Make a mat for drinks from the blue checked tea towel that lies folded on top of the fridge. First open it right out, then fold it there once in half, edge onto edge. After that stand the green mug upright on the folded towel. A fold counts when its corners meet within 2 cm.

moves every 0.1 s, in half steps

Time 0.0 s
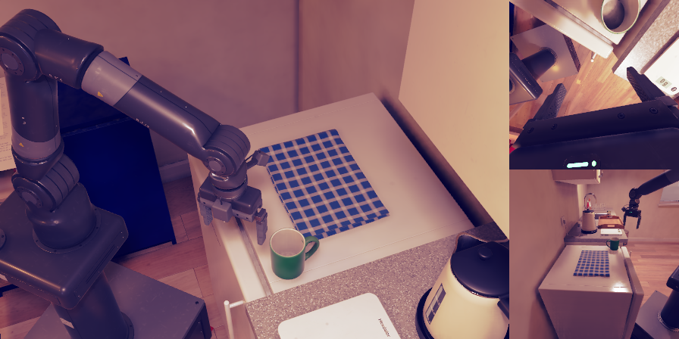C548 R479750434501600500590499456110e392661474

hold
R509506505504512494500
R522514513511530485500
R536524520517550474500
R547530526523566465500
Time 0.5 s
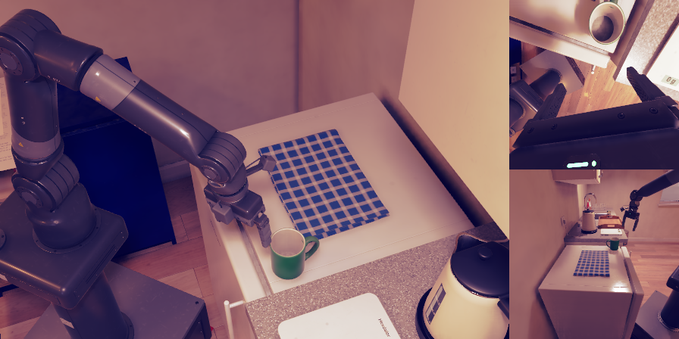C548 R485754437515599507575493434110e391661474

R552532529527574461500
R553532526527576461500
R548528522525570464500
R542522520522560468500
R534518514517548474500
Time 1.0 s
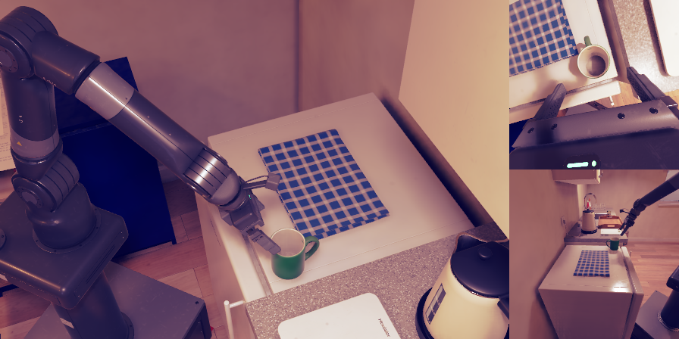C548 R497761443550586508522496402110e389660475

R526514511513538480500
R516508507507524486500
hold
hold
hold
R509526501
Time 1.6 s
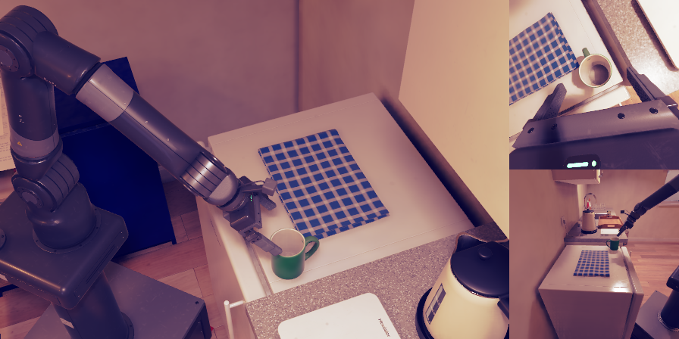C548 R500763444557582504507500400110e389660476

R520552501
R530574501
R532580500
R530578501
R526566500502500499500
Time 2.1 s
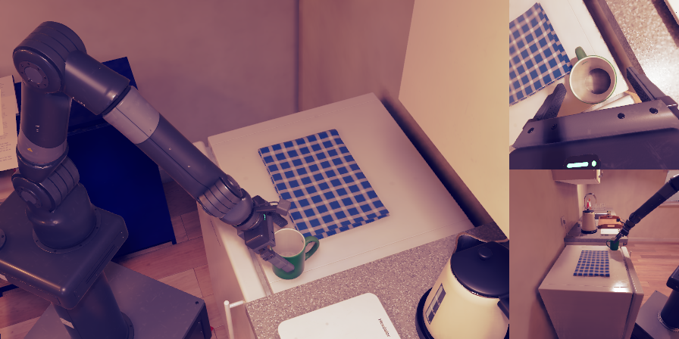C548 R507780444557582504508500400110e403665468

R522552500
R515540500
R509522501
R502506499
hold
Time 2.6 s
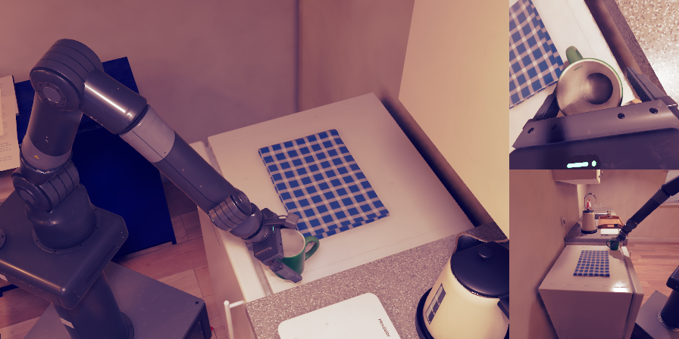C548 R510789444557582505507501400110e410669462

hold
R500500500500500500460
R500500500500500500460
R500500500500500500460
hold
R500500500500500500460
R500500500500500500460
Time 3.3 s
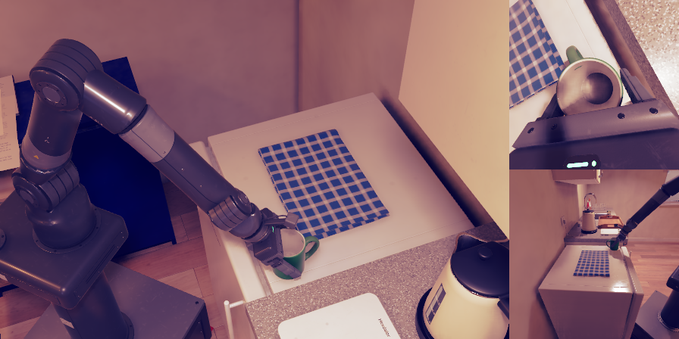C548 R510789444557582505508501400084e409669462

R500500500500500500460
R499498498500500500460
R500498500500500500490
R500498500500500500490
R500498500500500500490
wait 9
R500466500
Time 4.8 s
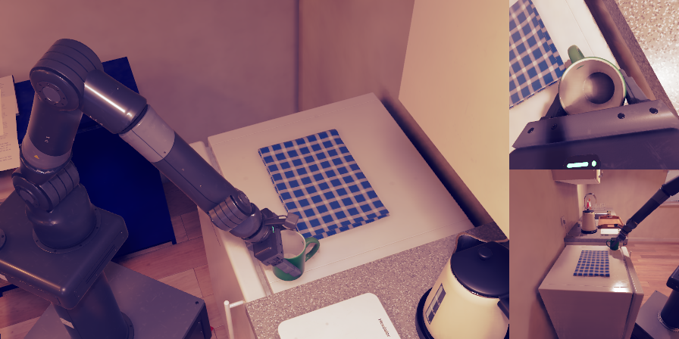C548 R510789444557582505507501400079e410669462

R502434499
R506410498498500501500
R515410494
R540424486
R565450478
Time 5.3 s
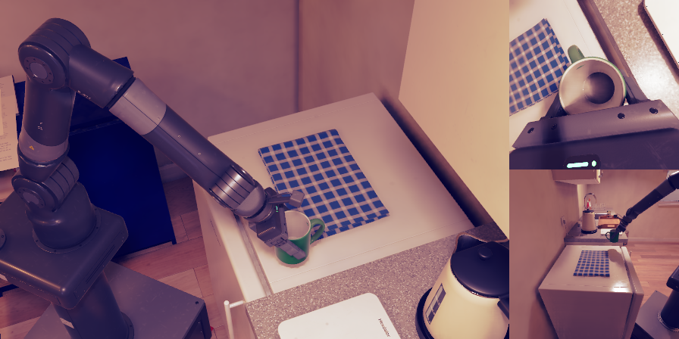C548 R514769443557582504508500400079e404665472

R588476473
R600488471
R606494468
R606494468
R606494468
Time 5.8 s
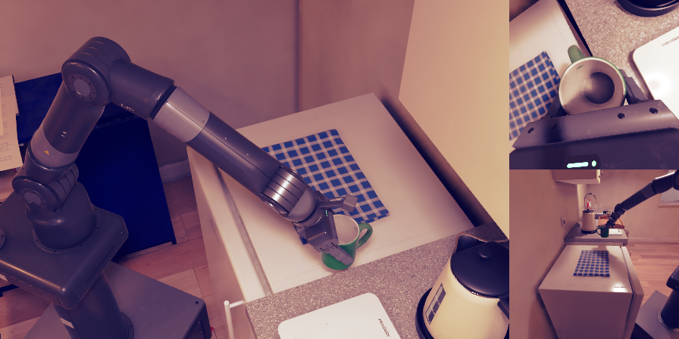C548 R539766435556582505508500400079e423675469

R605494467499502498500
R600500469
R590508473
R572520480
R552528484
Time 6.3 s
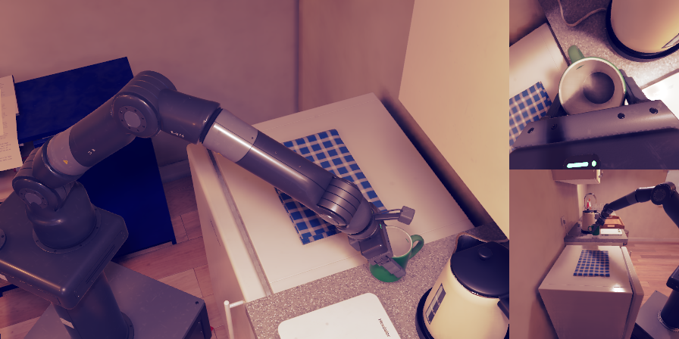C548 R563768428556583504507500400079e442692465

R532532489
R517528493
R507514497
hold
R500498500
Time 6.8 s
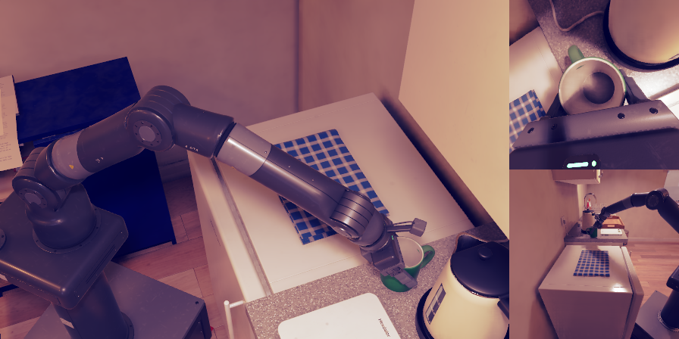C548 R568774426557582504507500400079e446698463

hold
R498500501500500500526
hold
hold
R500500500
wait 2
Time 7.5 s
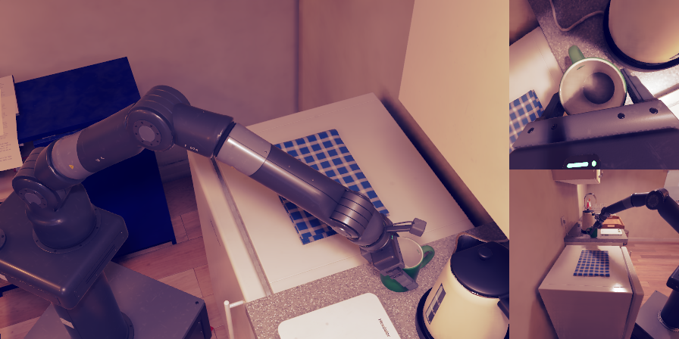C548 R568774426557582504507500400095e446698463

hold
hold
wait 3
R488472498
R476444499
R464414497
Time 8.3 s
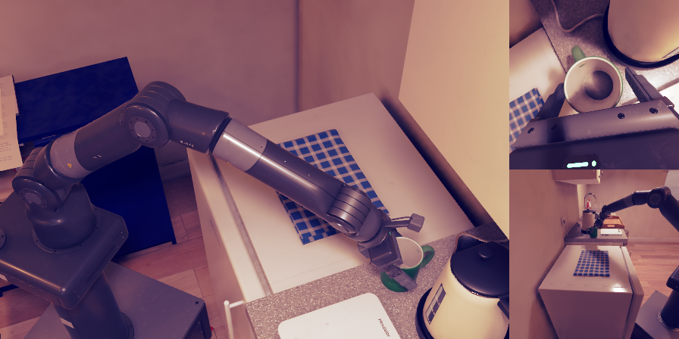C548 R566768426557582504507500400105e444694463

R458410502503502503475
R450422520506516509500
R447454545512530519500
R444490576518548529500
R441518590522562539500
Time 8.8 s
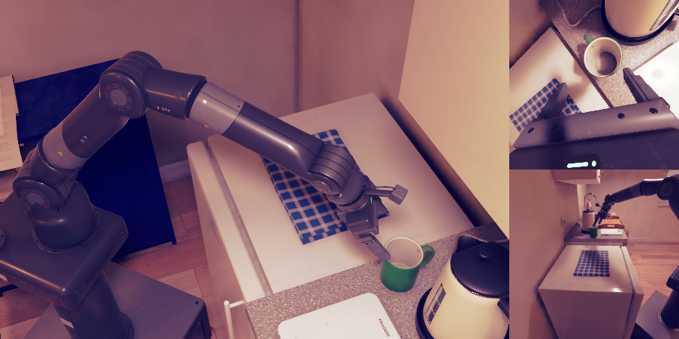C548 R554753432551586501492506401099e435683474

R442532607523568542500
R444538607523568540500
R454552600519566536500
R468568588515564533500
R484586573510560526500
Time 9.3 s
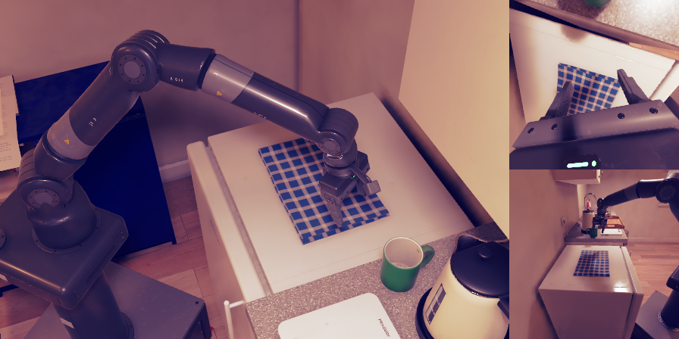C548 R540765460517599500431512429080e438686492

R496590560506554521500
R501584551502546516500
R502570542501538514500
R501554534502530510500
R501542523503522507500
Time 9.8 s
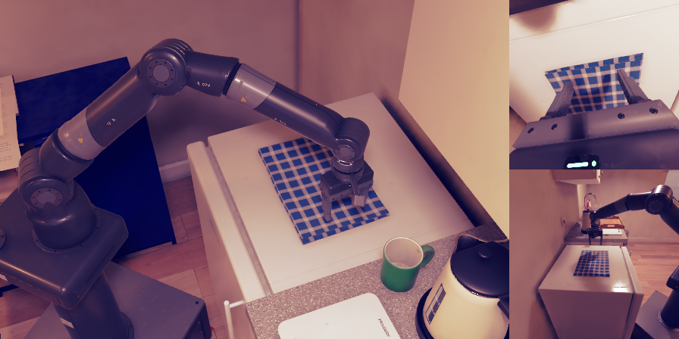C548 R540785472502600500408501462080e447697501

R501522514501512504500
hold
hold
hold
R497522499500500500503
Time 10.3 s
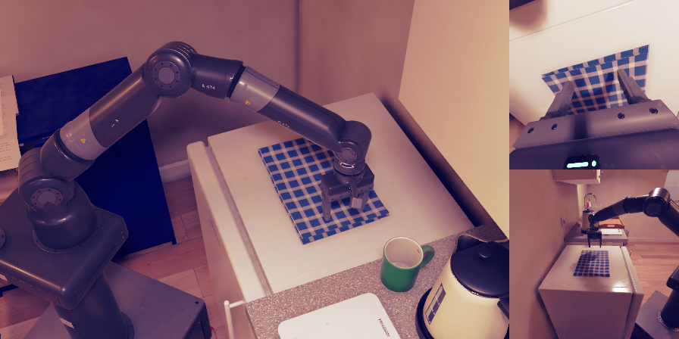C548 R540788474500600500406500467080e449699502

R497542499
R498550501
R498538501499500498496
R500522500
hold
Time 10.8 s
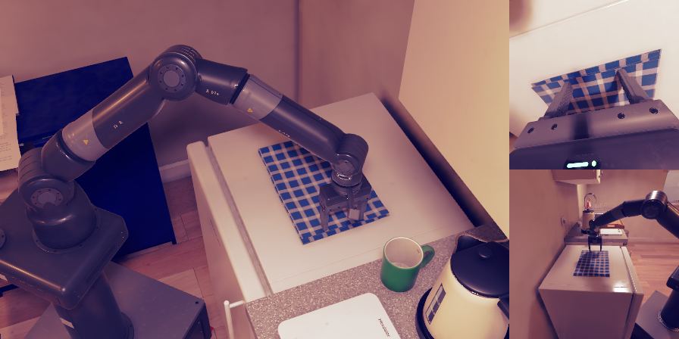C548 R540797474501600500406500467083e451702503

R499500498500500500505
hold
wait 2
R501500502
R501504502499502503500
R499508503
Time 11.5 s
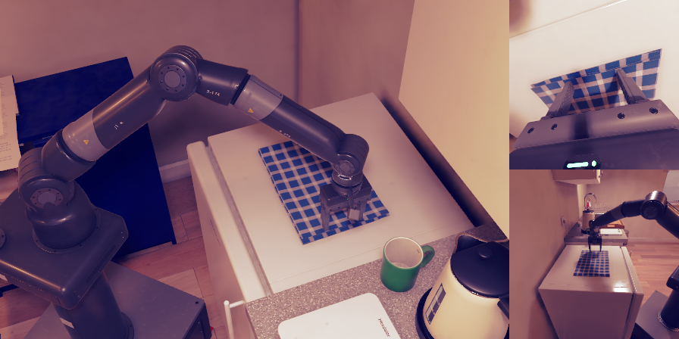C548 R540797474500600500405500467078e451702503

R498510501500500500500
R500498500500500500500
R500498500
hold
hold
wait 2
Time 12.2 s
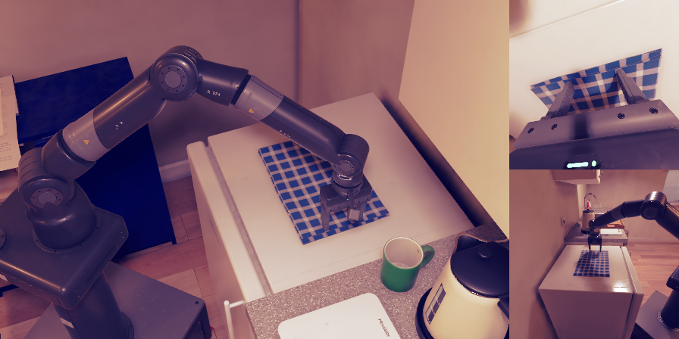C548 R540798474500600500405499468078e451703503

R500502500502498499500
R497506497
R483506479
R469504461500498500500
R459504445500496500500
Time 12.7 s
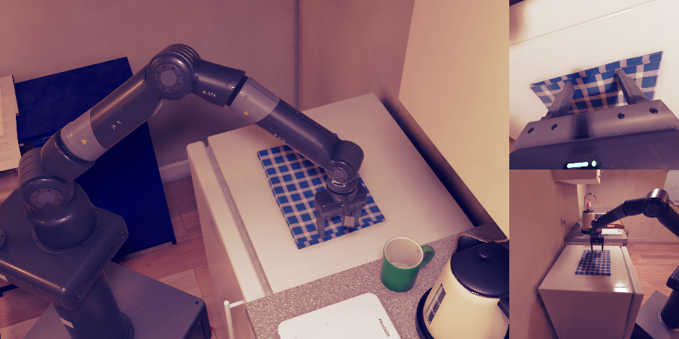C548 R536798469501600501406501466078e450700501

R455504442
R455504441501496502500
R455504442499496503500
R455504441499496503500
R455504442500496500500
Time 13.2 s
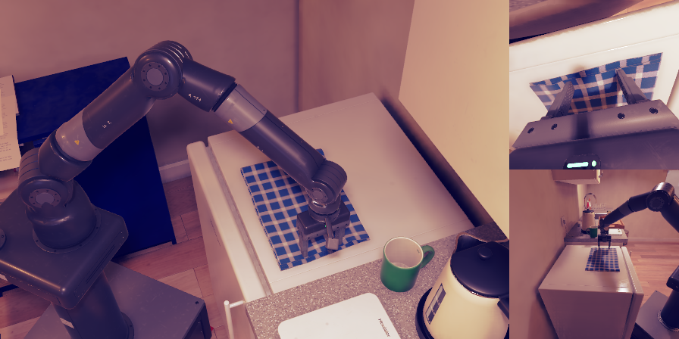C548 R525798455500600501407501463078e445694495

R455504441500496500500
R453504441
R455504441499496503500
R455504442
R462504453501496502500
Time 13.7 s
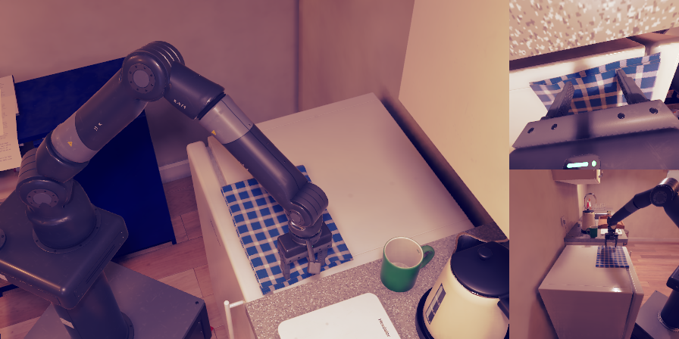C548 R515798442500600500408501460078e442689488

R469504461
R482504477
R492504490
R497498497
R497492497498500501500
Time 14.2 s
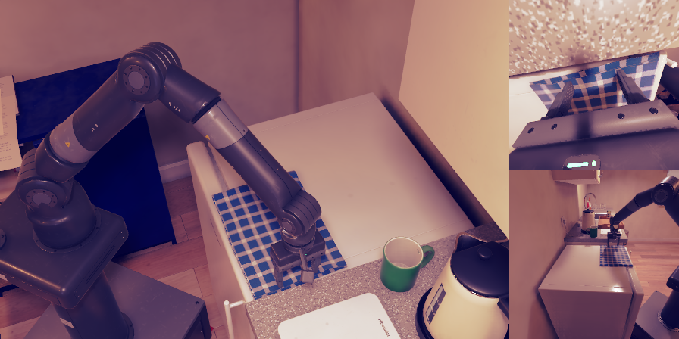C548 R511798436500600501409500459078e440688485

R499492498
hold
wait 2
R500500500
R500502500
R500504500
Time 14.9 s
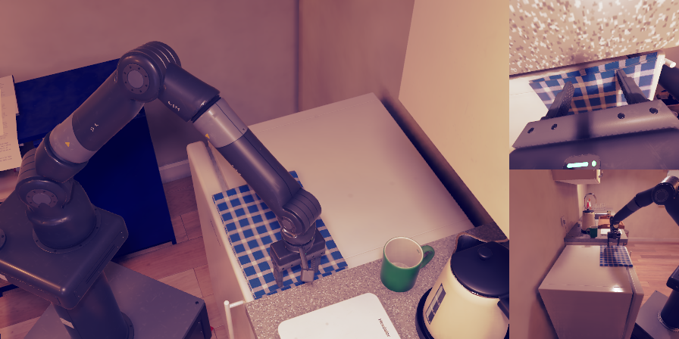C548 R511797436500600500409500459078e440688486

R500504500
R498504501
R498504501
R500506500
R500500500
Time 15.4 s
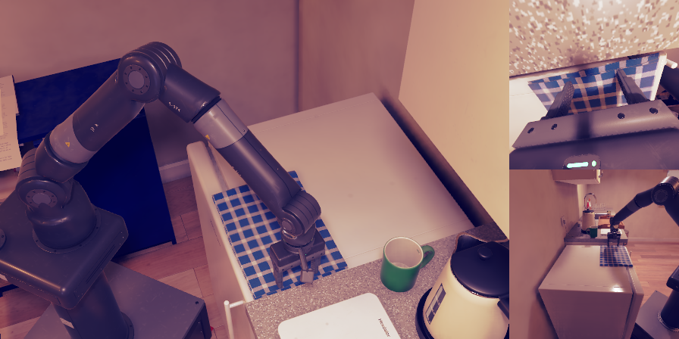C548 R511798436500600500409500459078e440688486

hold
hold
R500500500
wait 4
R500500500500500500490
R500500500500500500490
R500500500500500500490
hold
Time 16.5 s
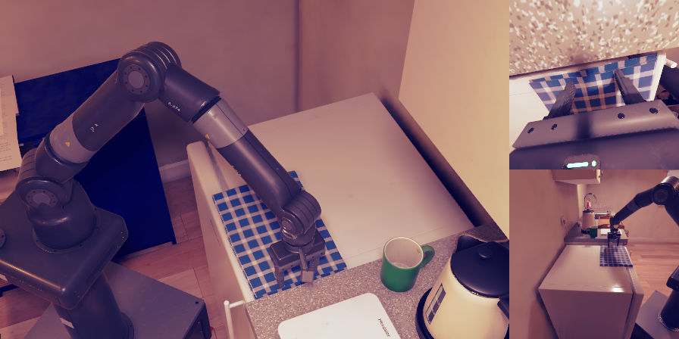C548 R511798436500600500409500459072e440688486

R500500500500500500490
R500500500500500500490
R500500500500500500490
R500500500500500500490
R500500500500500500490
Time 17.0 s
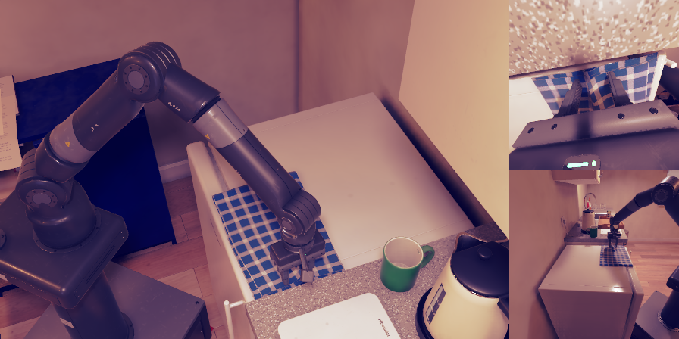C548 R511798436500600500409500459048e440688486

R500500500500500500490
R498500501500500500490
R498500501500500500490
R500500500501500502490
R500500500501500502490
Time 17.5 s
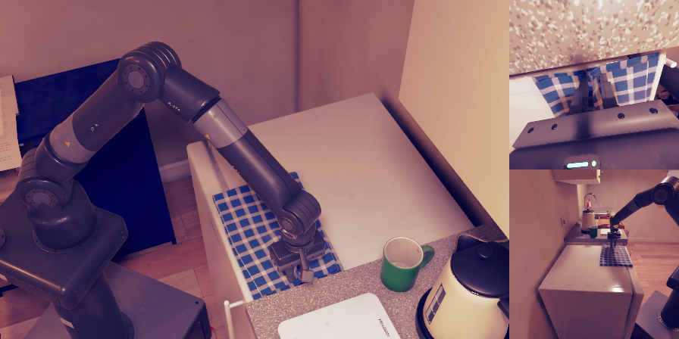C548 R511798437500600500409500459019e440688486

R499500498500500500490
R499500498500500500491
R500502500500500500493
R500502500500500500495
hold
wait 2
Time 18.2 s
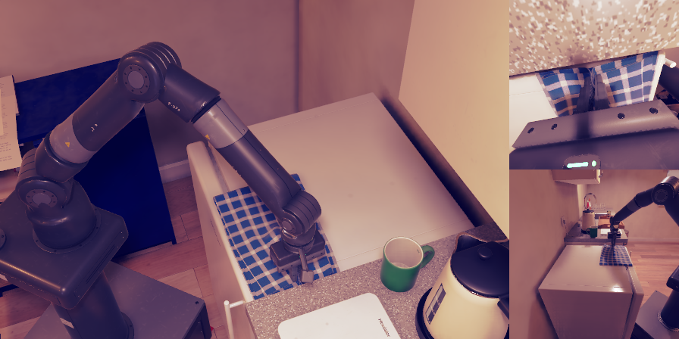C548 R511798436500600501409500459006e440688485

R500502500500500500490
hold
hold
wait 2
R500478504497502499500
R500454506497504499500
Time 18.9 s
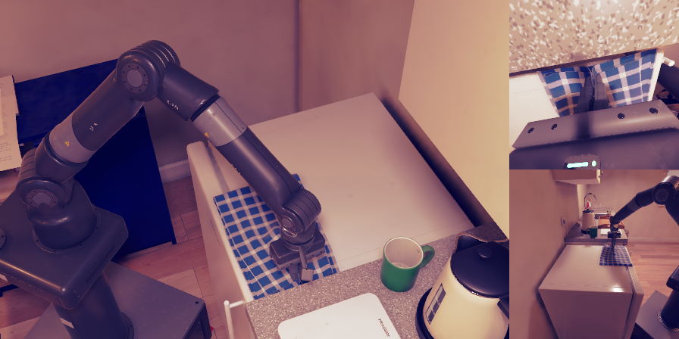C548 R511797437500600500409500459005e440687486

R499438509500506500500
R499440507500506500500
R499446507500504500500
R499458507500504500500
R500478504
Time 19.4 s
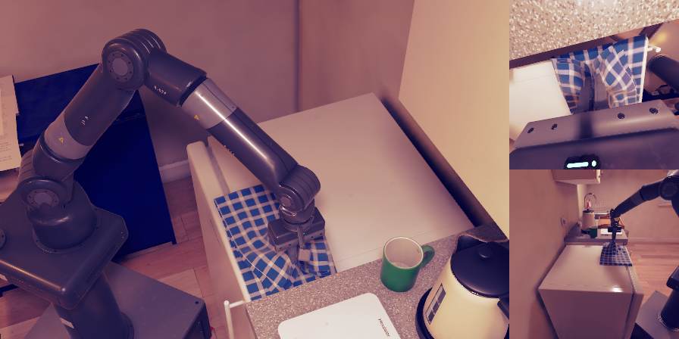C548 R510783439500600500407500463005e434682488

R501492502
hold
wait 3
R499502498
hold
R500500500
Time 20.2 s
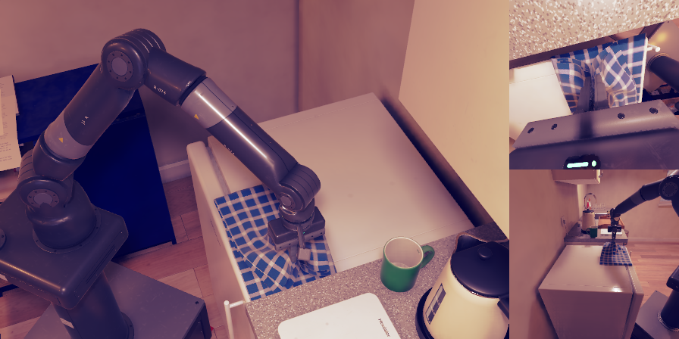C548 R511782439500600500407500464005e434682488

hold
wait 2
R500524494500498500500
R502548488500494500500
R504562488500494500500
R503556490500494500500
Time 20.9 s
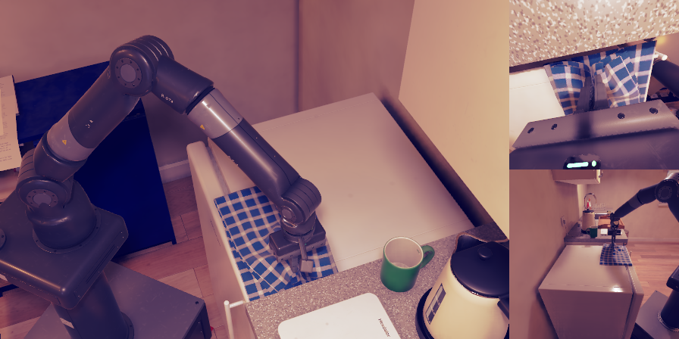C548 R511792437500600500408500461005e437685487

R501548493
R500536496500498500515
R500522500
hold
R500502500
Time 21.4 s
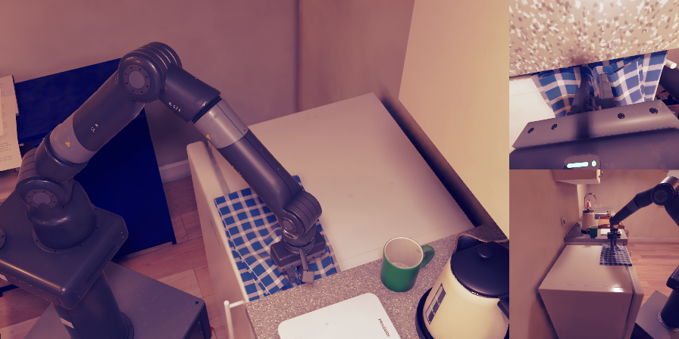C548 R511798436500600500409500459020e441688486

hold
hold
R500500500500500500515
hold
hold
hold
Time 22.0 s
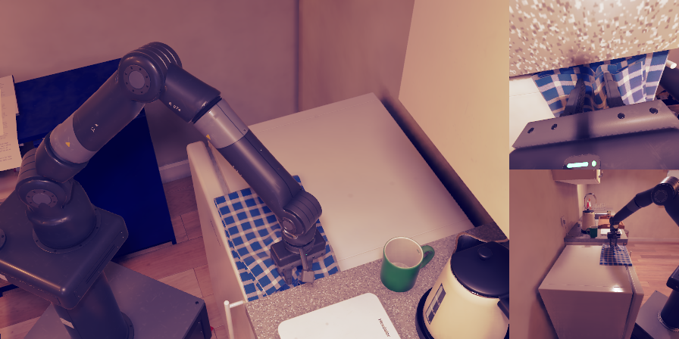C548 R511798436500600500409500459035e441688486

R500500500500500500516
hold
R503500501500500500522
R504502500
R505502502500500500521
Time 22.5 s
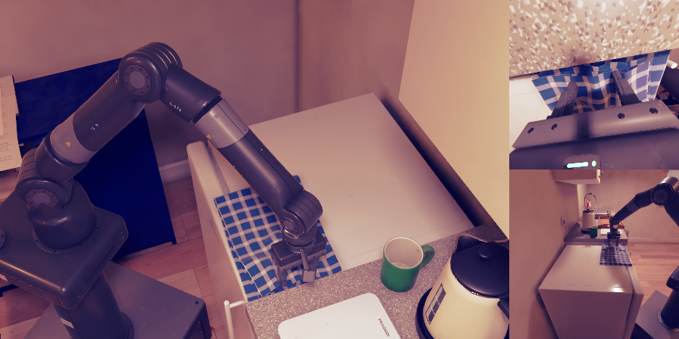C548 R512798436500600500409500459065e441688486

R505500502
hold
R504500500
R504500500
hold
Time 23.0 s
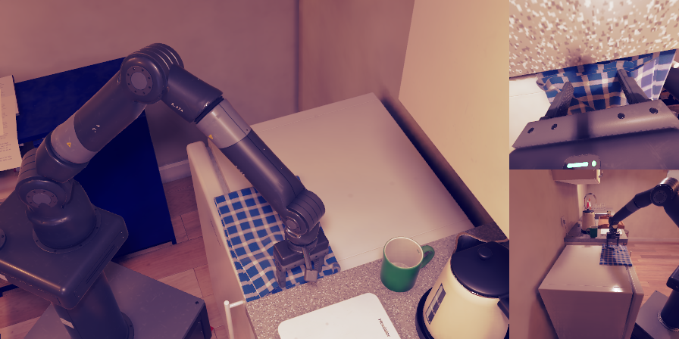C548 R513798437500600500409500459080e441689486

R501498502
R501490502
R500480500
R499482498
hold
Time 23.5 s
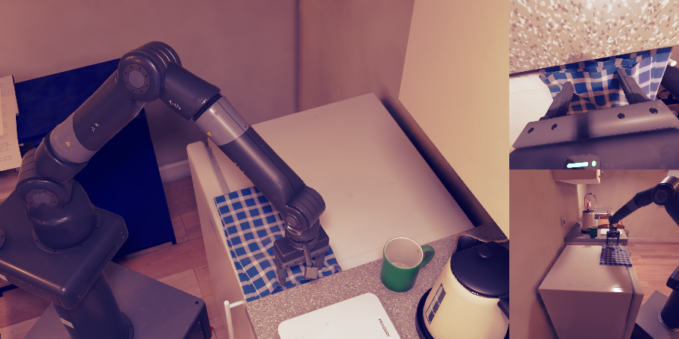C548 R513795437500600500409500459080e440688486

hold
R499504498500506500486
R499508496500512500500
R498510494500512500500
R498508494500510500500
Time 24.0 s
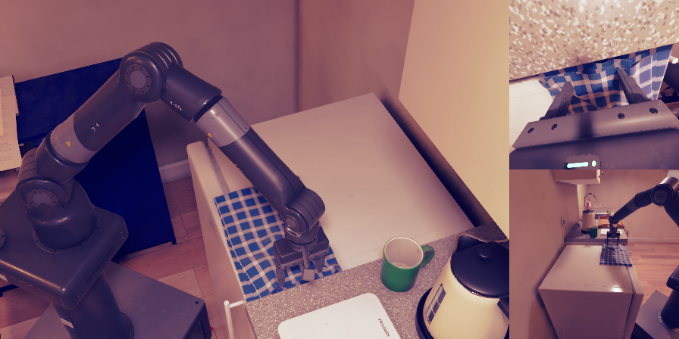C548 R513796436500600500406500465080e441688486

hold
hold
hold
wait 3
R498502501
R498504501
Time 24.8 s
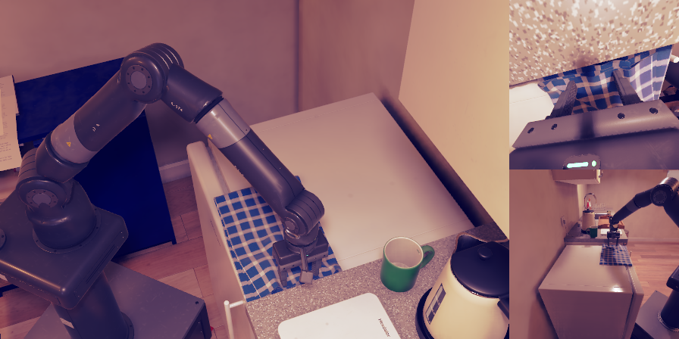C548 R512797436500600500406500467066e441689486

R500504500
R500504500
R500504500
R500504500
R500500500
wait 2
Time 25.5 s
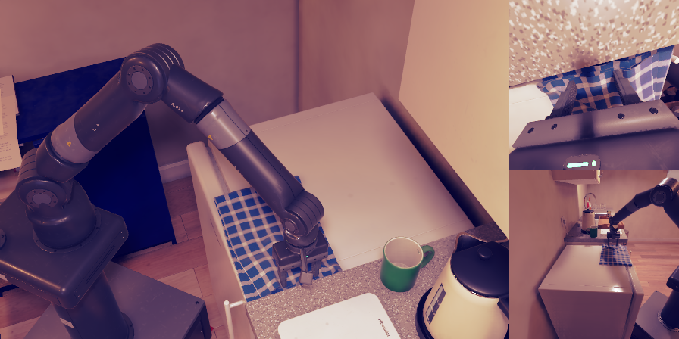C548 R512798436500600500406500467066e442689486

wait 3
R500500500500500500490
R502500499500502500490
R504500500500502500490
R510500503
R510500504500500500490
R510500504500500500490
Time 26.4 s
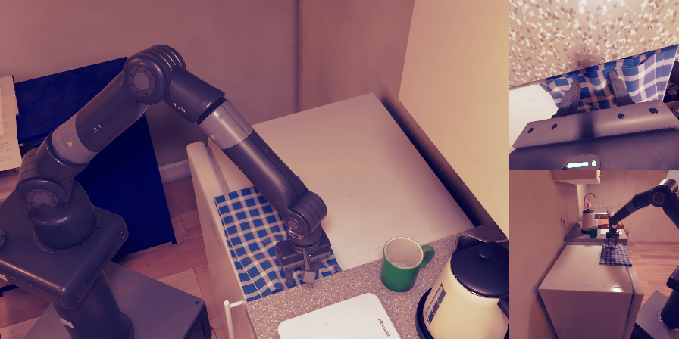C548 R514798436500600500405500468052e442690486

R510498504500500500490
R512500504500500500490
R507500501
hold
hold
hold
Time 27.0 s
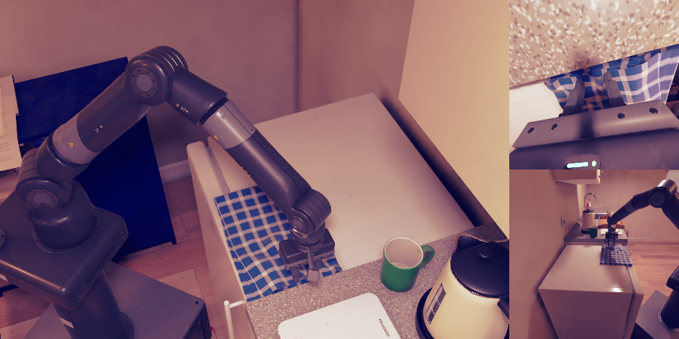C548 R516798437500600500405500468036e443691486

R500500500502498499500
R500502500502498499490
R500502500500498500490
R501500502500500500490
hold
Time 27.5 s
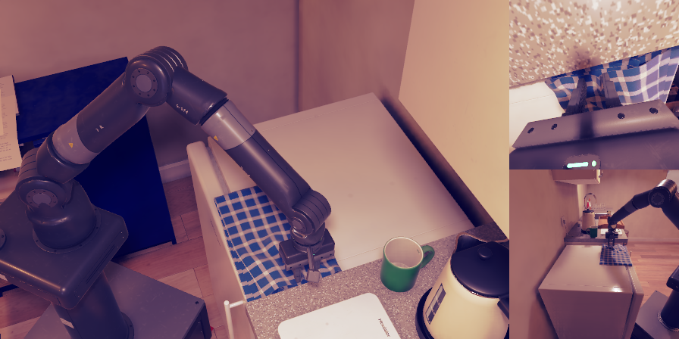C548 R516798437500600500406500467026e443691486

R500500500500500500494
hold
hold
hold
hold
hold
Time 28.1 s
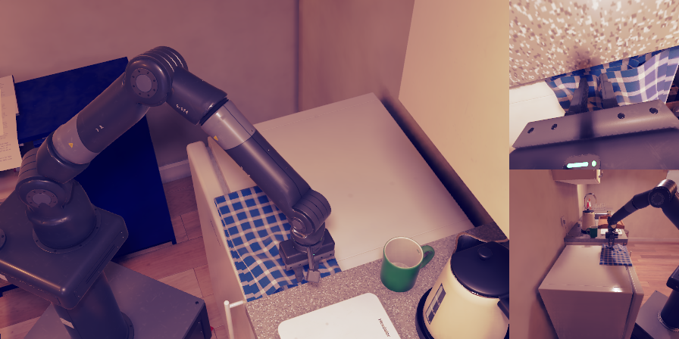C548 R516798437500600500406500467023e443691486

R500500500500500500490
R505500502
R510500504500500500493
R515500505500500500493
R515500505
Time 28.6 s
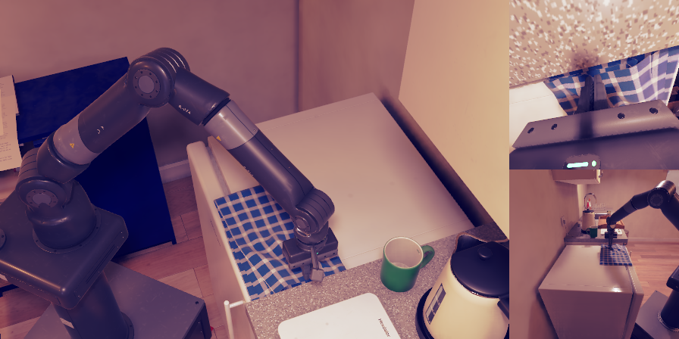C548 R518798438500600500406500467004e444692486

R514500503500500500495
R512500504
R508500503
hold
hold
hold
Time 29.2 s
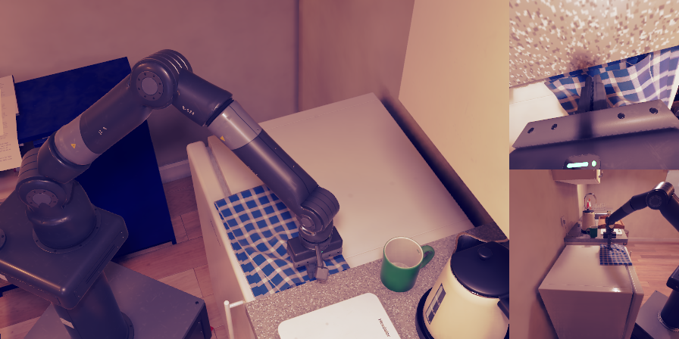C548 R520798438500600500406500467002e445693486

R494480502
R490458506
R488446507
R488448507
R490456506
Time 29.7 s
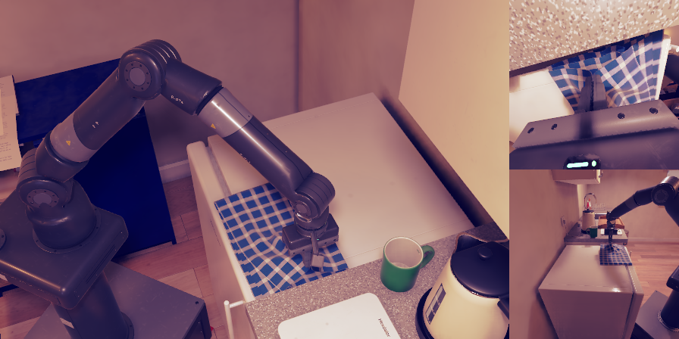C548 R518787440500600500406500467002e440688488

R493464505500502500500
R496480501
hold
hold
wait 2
R491472514
